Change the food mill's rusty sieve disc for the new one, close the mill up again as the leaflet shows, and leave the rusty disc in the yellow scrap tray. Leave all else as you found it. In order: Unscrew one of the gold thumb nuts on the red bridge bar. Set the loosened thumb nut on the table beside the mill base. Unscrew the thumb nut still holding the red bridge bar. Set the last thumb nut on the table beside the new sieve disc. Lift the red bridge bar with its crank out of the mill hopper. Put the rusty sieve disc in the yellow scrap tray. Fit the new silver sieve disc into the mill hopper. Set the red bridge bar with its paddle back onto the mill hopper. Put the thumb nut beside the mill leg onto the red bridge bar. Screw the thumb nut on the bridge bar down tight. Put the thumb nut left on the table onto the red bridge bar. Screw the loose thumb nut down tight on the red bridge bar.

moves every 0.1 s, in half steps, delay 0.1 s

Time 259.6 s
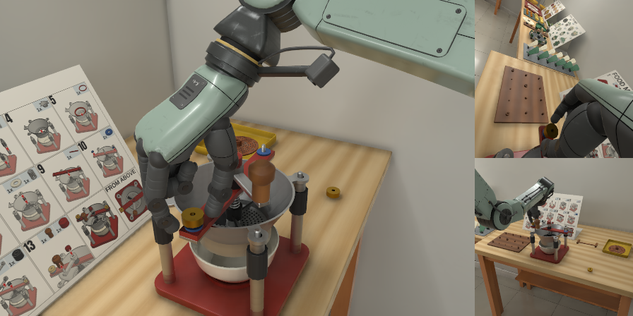C531 R485575347500600501417501444018t519530648i520583650m508552589r487548579e582524320

R500498500499430498500
R500498500499438498500
R500498500499448498500
R500498500499454498500
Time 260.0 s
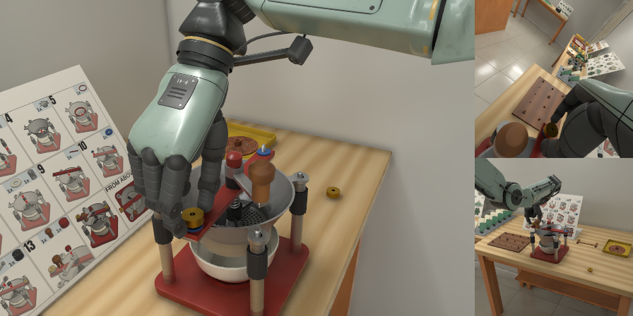C531 R485575347500600501454501411018t519530648i520583650m508552589r487548579e569511329

R500498500499460498500
R500498500499468498500
R500498500500476500500
R500498500502478499500
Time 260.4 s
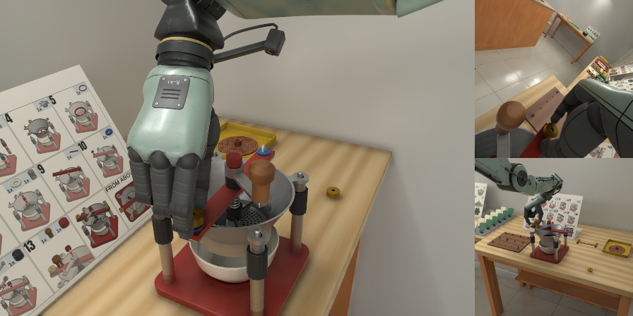C531 R485575347500600500481500402018t519530648i520583650m508552589r487548579e558497334

R500498500502482499500
R500496500500490500500
hold
hold
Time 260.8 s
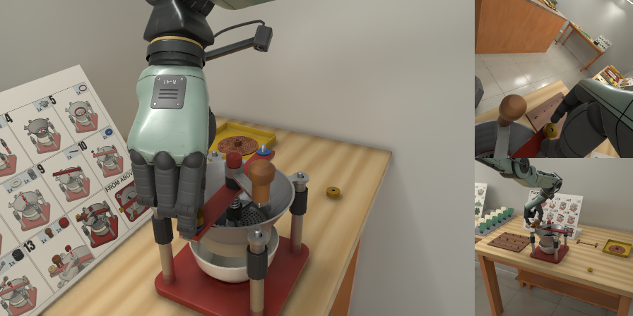C531 R485574347500600501492501400018t519530648i520583650m508552589r487548579e552487337

Rt500501500i500499500
R500502500t500503500i500496500
R500502500500502500500
Rt500503500i500496500
R500500500500506500500t500503500i500496500
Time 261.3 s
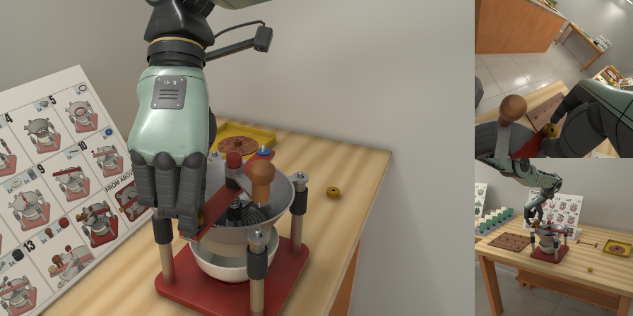C531 R485575347500600501491501400014t519533648i520580650m508552589r487548579e552486337

R500498500500510500500i500496500
R502500499500518500500t500503500i500496500
R500500500500526500500i500501500
R501502502500532500500t500501500i500497499
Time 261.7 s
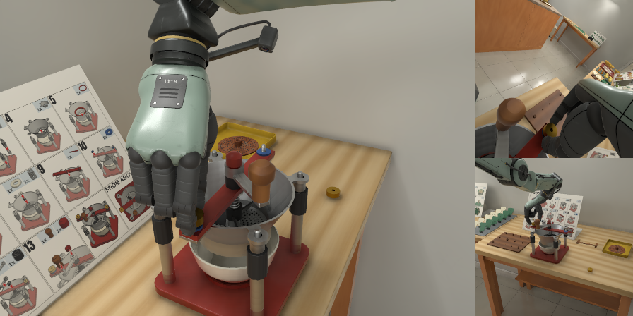C531 R485574347500600501483501401011t519535648i521577650m508552589r487548579e556494335

R501500502500540500500t501507499i501492498m500500498r500501498
R502500499500548500500t502512497i502485496m500500496r500500496
R502500499500550500500t502514496i502484495
R500500500501558502500t502515496m500500496r500500496
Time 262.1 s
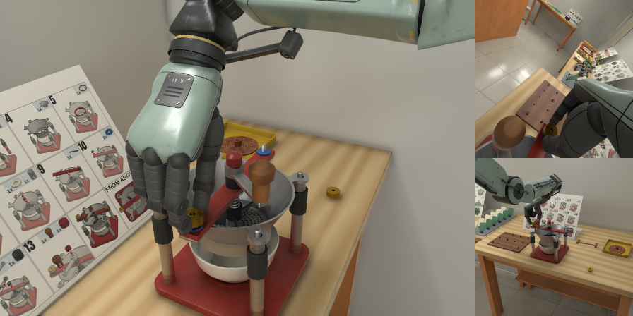C531 R485574347501600501454501411009t519536648i521576650m508553587r486549577e567508330

R501500502501568502500m500500496r500500497
R503500500500572503500i502485496m500500496r500500497
R502500499498574501500m500500496r500501497
R500500500500572500500
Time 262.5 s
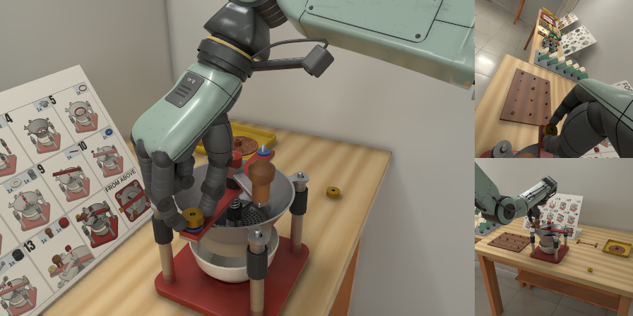C531 R485574347501600500417501444009t519536648i521576650m508553582r487548573e580522322

R500502500503568500500t503514496m500500496r500501497
R502500499503566500500
R502500499501564502500m500501497r500501497
R500500500500562500500
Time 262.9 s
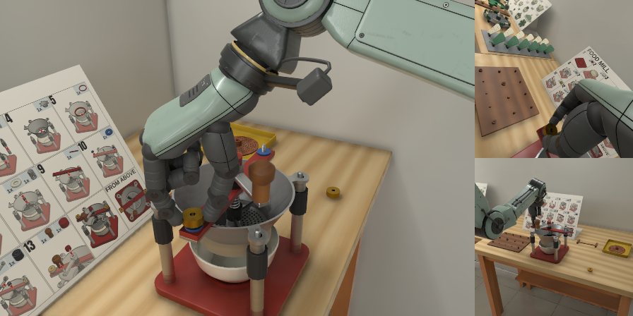C531 R486574346501600500400501494009t519537648i521576650m508553578r486550570e590529312

R500500500502560499500
R500502500502560499500m500500499r500502499
R502500499503562500500
R502500499502562499500
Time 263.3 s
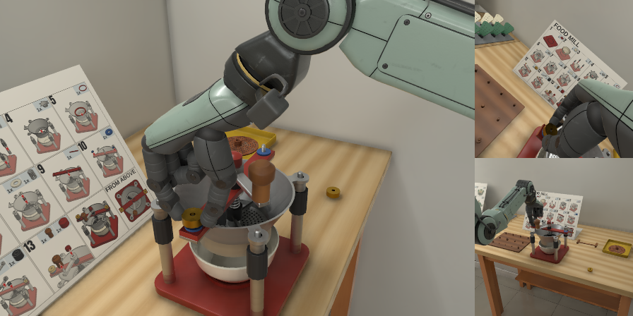C531 R486574347500600499408501540009t520537648i521576650m508554576r486551568e593532306

R499500498502560499500
R499500498502562499500
R500500500502564499500
R498500501500566497500
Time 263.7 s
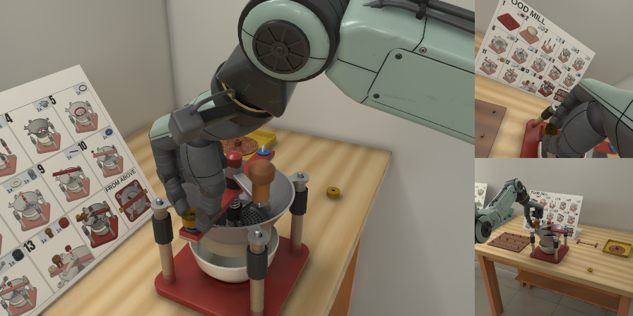C531 R486574346499600499437501578009t520537648i521576650m508554576r486552567e590531302

R497502500500570497500
R499502498500574497500
R499500498500576497500
R497502500500578497500
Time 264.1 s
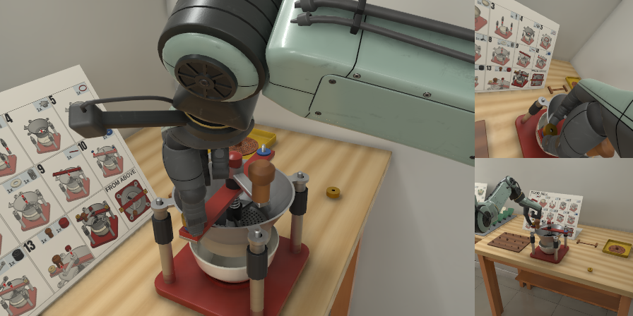C531 R486574346499600499486501599009t520536648i521575650m508554576r486552567e579526301

R497500500500574497500
R499500498500568497500
R500500500499562496500
R498500501497554497500
